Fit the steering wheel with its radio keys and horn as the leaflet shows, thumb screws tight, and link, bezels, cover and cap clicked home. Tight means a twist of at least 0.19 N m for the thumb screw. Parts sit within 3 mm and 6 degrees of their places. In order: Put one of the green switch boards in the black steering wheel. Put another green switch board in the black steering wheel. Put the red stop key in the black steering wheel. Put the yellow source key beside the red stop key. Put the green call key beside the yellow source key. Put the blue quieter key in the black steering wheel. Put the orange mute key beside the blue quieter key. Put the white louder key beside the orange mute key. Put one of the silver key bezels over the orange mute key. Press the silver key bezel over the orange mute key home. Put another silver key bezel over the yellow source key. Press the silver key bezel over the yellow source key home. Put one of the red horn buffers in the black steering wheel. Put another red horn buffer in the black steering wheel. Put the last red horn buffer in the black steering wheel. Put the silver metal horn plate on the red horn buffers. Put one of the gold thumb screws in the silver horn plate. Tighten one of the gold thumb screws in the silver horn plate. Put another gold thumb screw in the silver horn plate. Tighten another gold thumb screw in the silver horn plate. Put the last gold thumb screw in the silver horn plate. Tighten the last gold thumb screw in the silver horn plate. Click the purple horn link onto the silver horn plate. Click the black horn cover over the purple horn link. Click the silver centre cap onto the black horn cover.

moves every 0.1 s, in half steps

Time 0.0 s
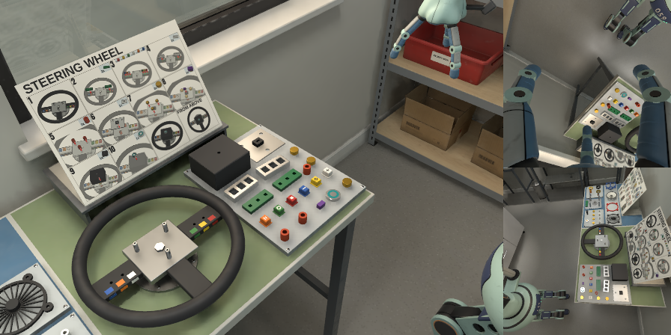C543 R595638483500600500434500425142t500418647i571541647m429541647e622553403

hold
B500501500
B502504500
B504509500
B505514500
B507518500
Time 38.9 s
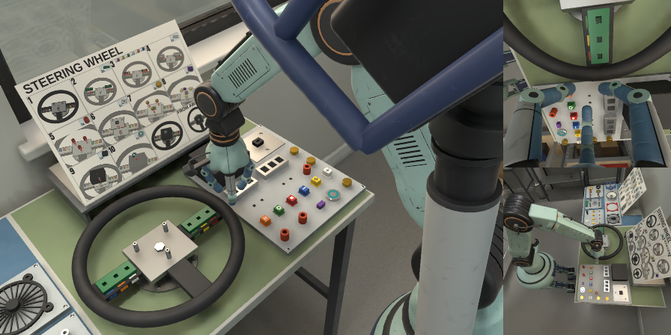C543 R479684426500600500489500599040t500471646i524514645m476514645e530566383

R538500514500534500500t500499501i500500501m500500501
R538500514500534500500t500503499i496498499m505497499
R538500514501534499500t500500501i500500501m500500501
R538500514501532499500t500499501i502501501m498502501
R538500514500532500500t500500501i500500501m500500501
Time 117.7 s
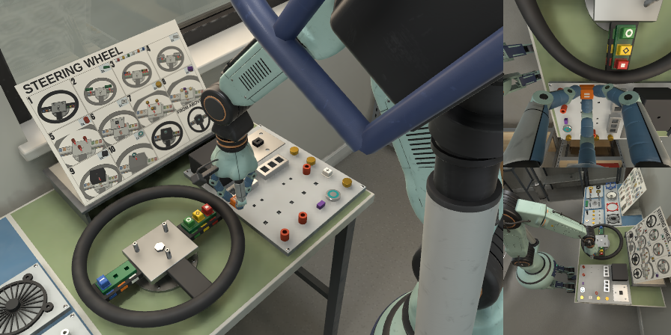C543 R480680415500600500476500597014t500481647i516509646m492504646e535561376

R422500455499498501500t500508497i494494497m503496498
R420500455497498503500t500507497i495494497m503497498
R420502455i494493497
R418502456t500508497i493493496m504496497
R421500456498500504500
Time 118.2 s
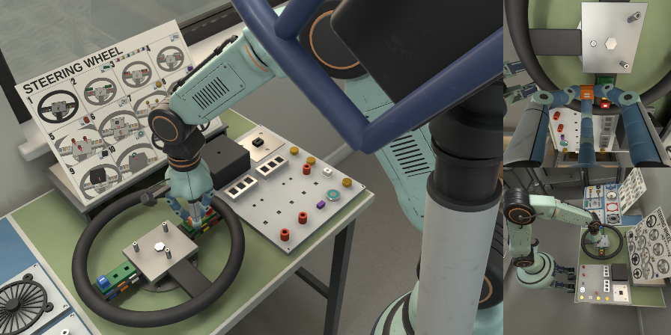C543 R459680402499600499476501597014t500482646i516509646m492504646e523566375

R422500458t500507497i494493496m503497498
R424500456i493493496m504496498
R421500456i494493496m503497498
R422498458t500505498i496495498m501498499
R422498458498500504500t500506498m502498499
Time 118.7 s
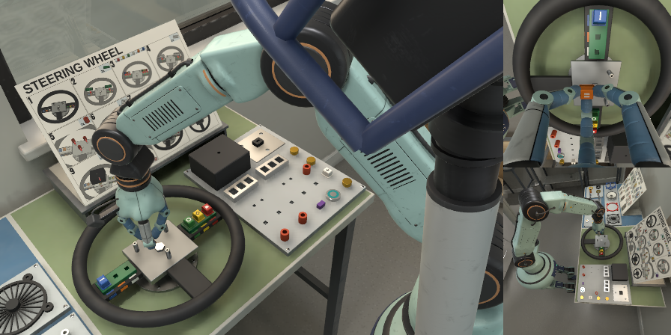C543 R437680390498600499476501597014t500481647i516509646m492504646e511574372

R426502459t500507497i495494497m503497498
R436508464t500508496i494493496
R451516471i493493496m504497497
R471528483499500501500t500507497m504497498
R483536491t500505498i496495497m501498499
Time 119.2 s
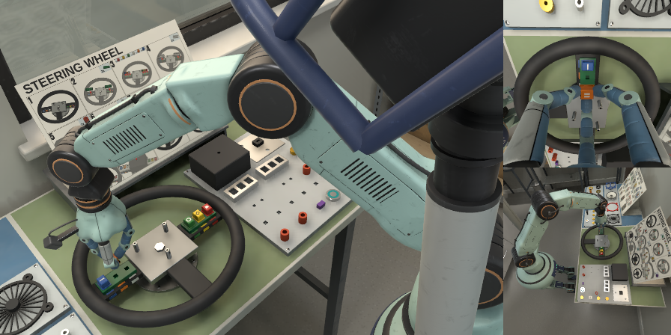C543 R422683382497600498476502597014t500482646i516509646m492504645e501583369

R494534497
R499528499t500506498
R500518500
R500510500
hold
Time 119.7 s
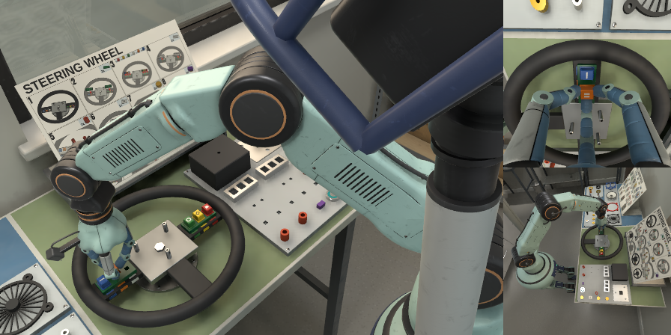C543 R422690381497600497476502597014t500481647i516509646m492504646e499585369

hold
hold
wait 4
Rm502499499
R500502500
R500504500
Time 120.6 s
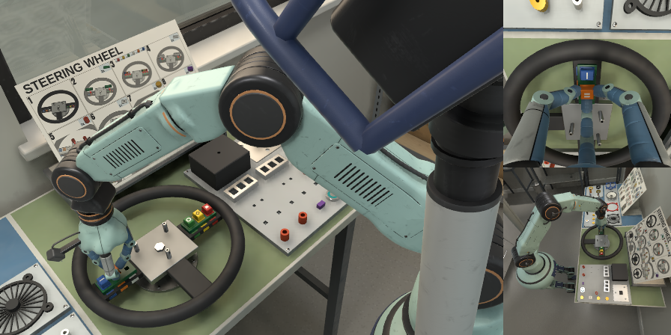C543 R422690381496600497476502597014t500482647i516509646m492504646e499585369

R500506500
R500506500
R500506500
R500504500
R500504500
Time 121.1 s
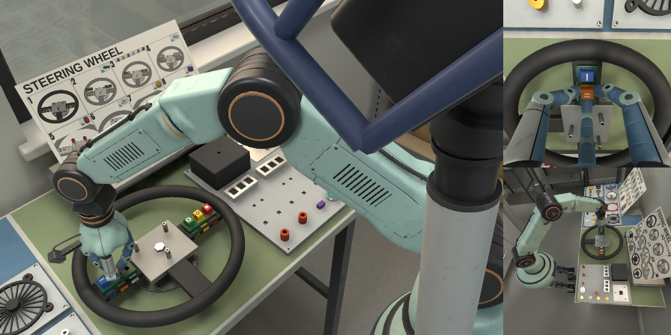C543 R422691381496600497476502597014t500482647i516509646m492504646e498586369

R500506500
R500506500
R500504500
R500504500
hold
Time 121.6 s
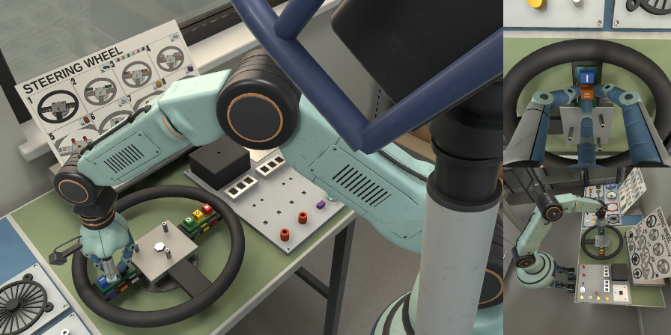C543 R422693381496600497476502597014t500482647i516509646m492504646e498587369

R500502500
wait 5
Rt500503499i498497499m501499500
Rt500499500i499500500m501500500
Rt500498500i502501500m498501500
Rt500496500i504502500m496502500
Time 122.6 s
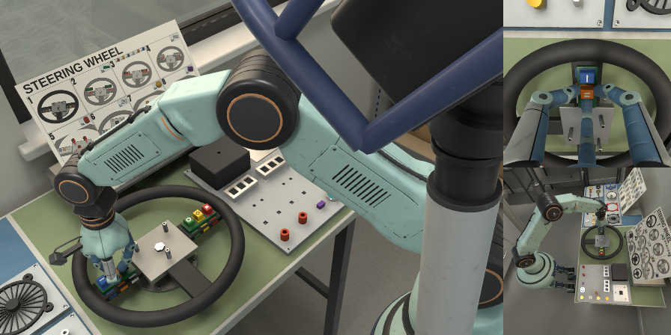C543 R422693381496600497476502597017t500480647i517510646m491505646e498587369

Rt500494500i506503500m488507500
Rt500496500
Rt500499500i501501500
hold
R500498500
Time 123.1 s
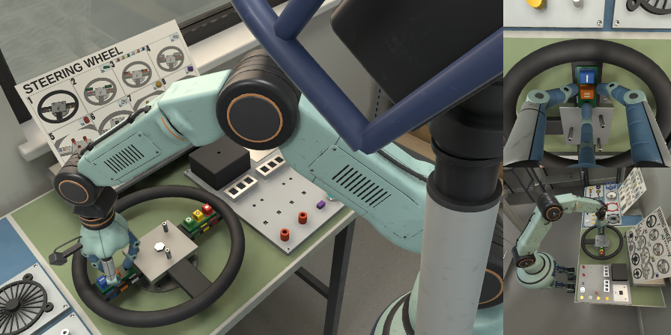C543 R422693381496600497476502597031t500476647i521512646m480511646e498587369

R500496500
R500494500
R500494500
R500496500
R500498500
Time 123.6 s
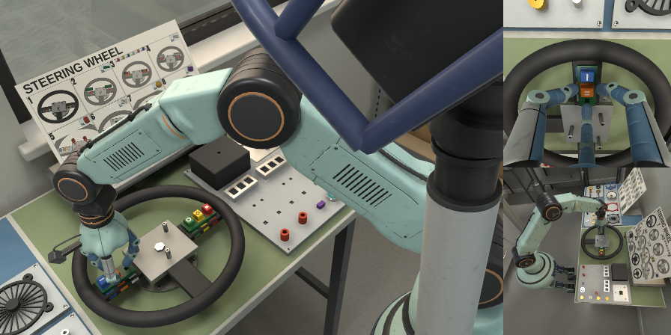C543 R422692381496600497476502597031t500476647i521512646m480511646e498586369

hold
hold
R500496500
R500492500
R500480500
R501468501
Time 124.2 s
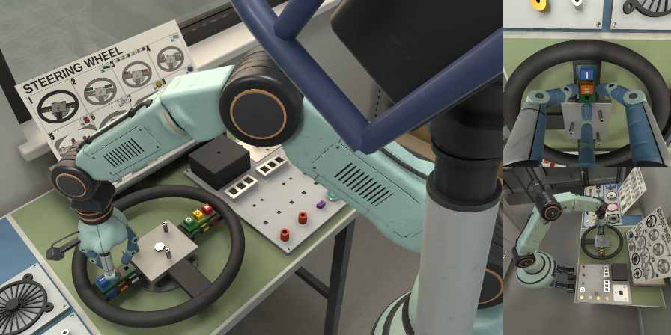C543 R422688381496600497476502597031t500476647i521512646m480511646e499585369

R506460503
R514460509
R534472525
R557486540
R568494549
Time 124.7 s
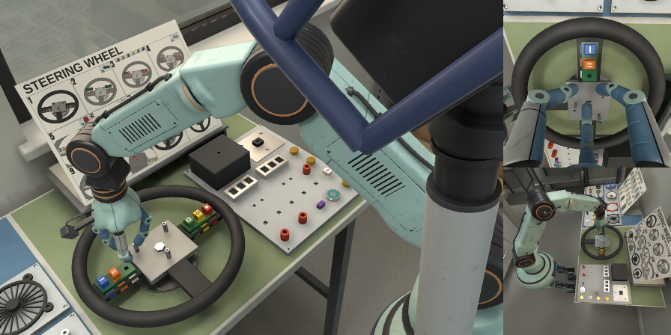C543 R431681388496600497476502597031t500476647i521512646m480511646e506578371

R570498549501502499500
R572502548
R572502548
R572502551
R570502549
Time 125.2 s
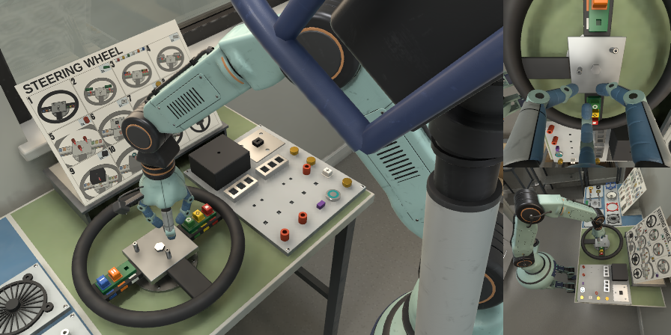C543 R448682400496600498476501597031t500476647i521512646m480511646e518570375

R570502549500500497500
R572500551
R572500551
R572498551501500499500
R572498551
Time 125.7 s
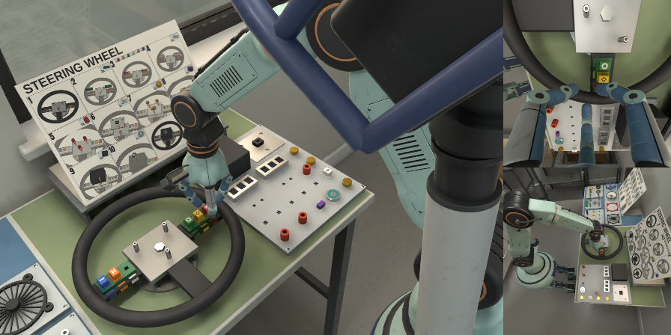C543 R467682413497600498476501597031t500476647i521512646m480511646e527565378

R575500551502500496500
R573500552
R570500552
R572502551501500499500
R572502548
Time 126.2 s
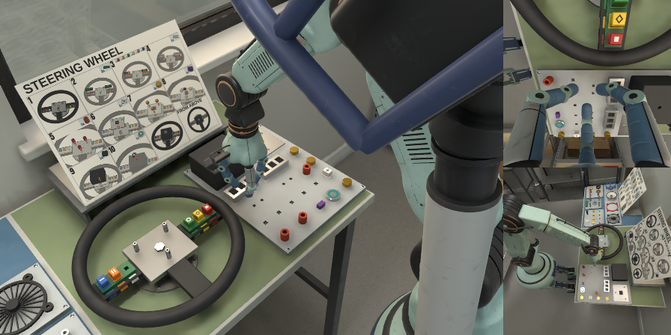C543 R487682427498600498476501597031t500476647i521512646m480511646e535563382

R573502549
R569500548
R570500549
R572500551503500497500
R570502549
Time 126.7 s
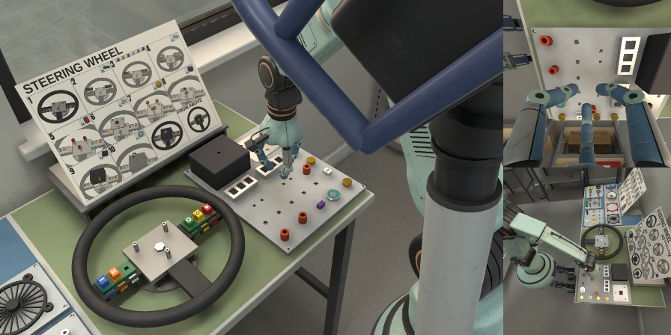C543 R509682442499600499476500597031t500476647i521512646m480511646e542562385

R570500549
R572500551
R572500551500500497500
R570502549
R565506546
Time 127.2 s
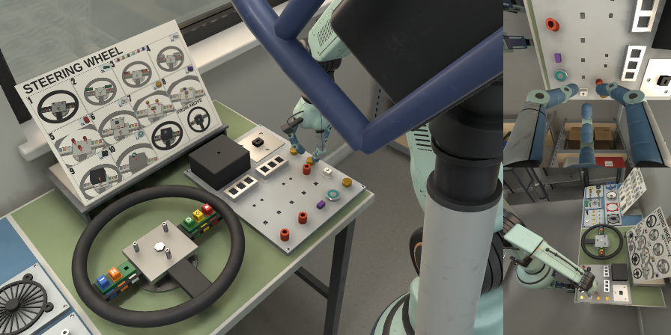C543 R526682454499600499476501597031t500476647i521512646m480511646e547563391

R557524540
R543542531
R530556521
R519558512501500499500
R511550506
